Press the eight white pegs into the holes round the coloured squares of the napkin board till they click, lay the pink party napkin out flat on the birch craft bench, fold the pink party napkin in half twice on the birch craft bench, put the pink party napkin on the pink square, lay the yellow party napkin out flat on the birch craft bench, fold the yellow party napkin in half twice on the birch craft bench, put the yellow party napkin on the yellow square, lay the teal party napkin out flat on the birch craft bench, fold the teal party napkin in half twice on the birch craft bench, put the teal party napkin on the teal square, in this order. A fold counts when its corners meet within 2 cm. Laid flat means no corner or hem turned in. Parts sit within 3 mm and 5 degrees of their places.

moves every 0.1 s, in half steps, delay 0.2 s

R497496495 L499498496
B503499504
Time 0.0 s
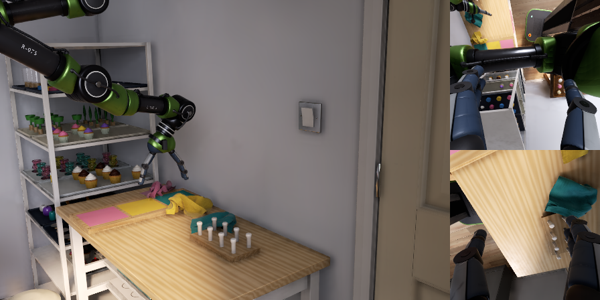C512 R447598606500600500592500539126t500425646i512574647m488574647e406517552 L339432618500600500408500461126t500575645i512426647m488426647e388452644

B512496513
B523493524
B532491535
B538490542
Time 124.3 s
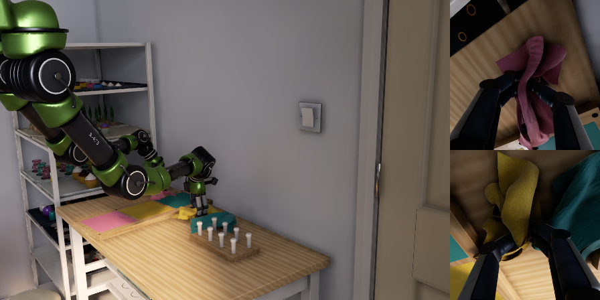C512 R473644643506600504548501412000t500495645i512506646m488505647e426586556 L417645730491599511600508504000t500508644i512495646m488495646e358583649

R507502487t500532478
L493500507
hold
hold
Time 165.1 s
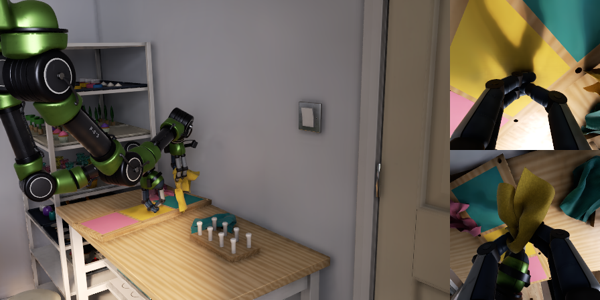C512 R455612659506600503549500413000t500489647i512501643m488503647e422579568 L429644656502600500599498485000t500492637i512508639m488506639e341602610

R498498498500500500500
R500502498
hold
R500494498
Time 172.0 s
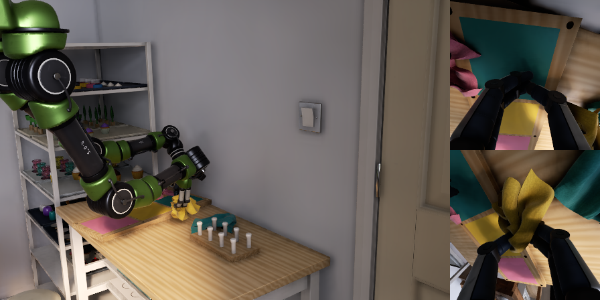C512 R455633639480595525545531416000t500491647i512502644m488501644e419594543 L453637683498600499573501431000t500495640i512504643m488504643e375580640

Lt500499500i500501500m500501500
hold
Lt500504502i500497501m500498501
Lt500510505i500492504m500493504
hold
Lt500506503i500495502m500495502
Lt500510505i500492504m500492504
hold
Li500492503m500493503
Lm500492504
Li500492503
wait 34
L498500498
L499514496500500498500
L500526492
L500526492502500498500
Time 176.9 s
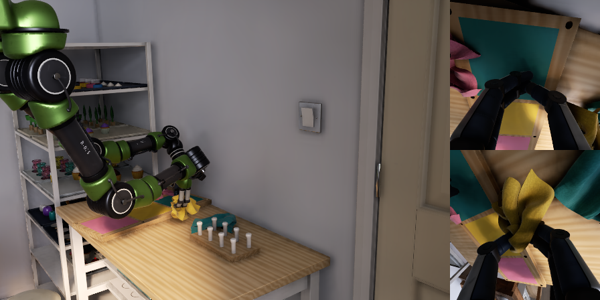C512 R455633639480595525545531416000t500491647i512502644m488501644e419594543 L453637682499600499573500431000t500495641i512504643m488504643e375580639

L501514494502500498500
hold
hold
hold
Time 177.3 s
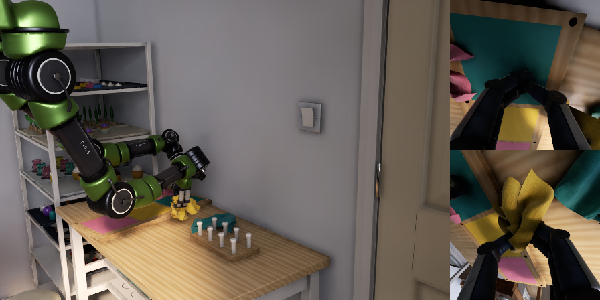C512 R455633639480595525545531416000t500491647i512502644m488501644e419594543 L454641682499600500573500431000t500495641i512504643m488504643e374581639

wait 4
L498504498
L498510498
L498514498
L498514498
L498516498
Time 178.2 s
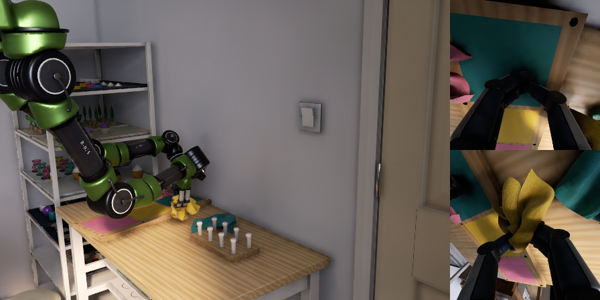C512 R455633639480595525545531416000t500491647i512502644m488501644e419594543 L454642682500600500573500431000t500495641i512504643m488504643e374581639

L498520498
L498526498t500508504i500493503m500493503
L498530498t500506503i500495503m500495503
L498534498t500503501i500498501m500498501
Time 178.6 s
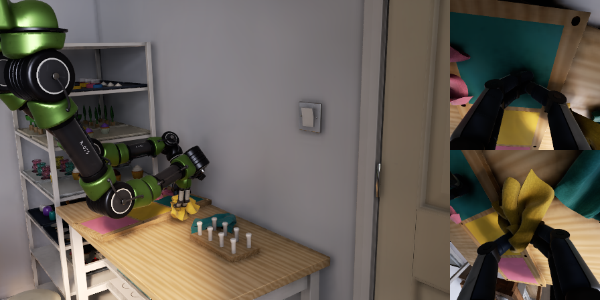C512 R455632638480595525545531416000t500490647i512502644m488501644e419594543 L454643682500600500573500431000t500495641i512504643m488504643e374580639

Lt500497498i500503499m500503499
L498534498t500492495i500506497m500507497
Lt500484488i500513493m500514493
L496532497t500483487i500514492m500515492
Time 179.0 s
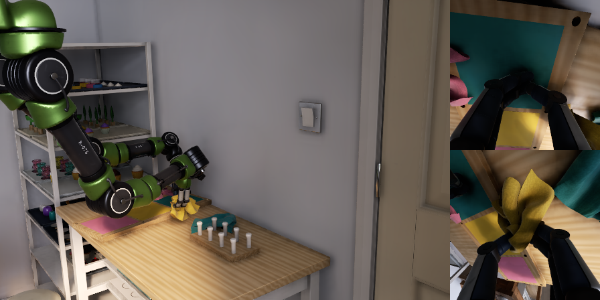C512 R454632638480595525545531416000t500490647i512502644m488501644e419594544 L454643682501600500573500431000t500494639i512505641m488504641e375580639

Lt500484488i500513493m500514493
hold
hold
L495530495t500485490
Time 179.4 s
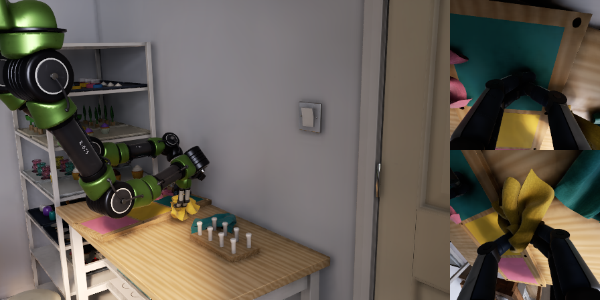C512 R455632638480595525545531416000t500490647i512502644m488501644e419594544 L454644682501600500573500431000t500492637i512508639m488507639e375580640

R498500502 L495532495
R493500503 L495534495
R491500504
R489500506500500498500 L495536495
R486500507
R486502507
